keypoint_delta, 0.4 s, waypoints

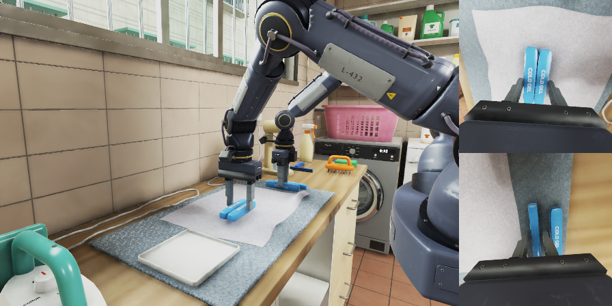R 198 273 986, 1 100 1, 55 -1 84, 29. L 30 265 726, 1 100 0, -86 0 51, 50. Base. Camera 305, 0 17 99, 100 -1 0

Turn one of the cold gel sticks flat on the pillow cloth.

R500502500511500516490500484 L500514500483500510517500490 B500500500
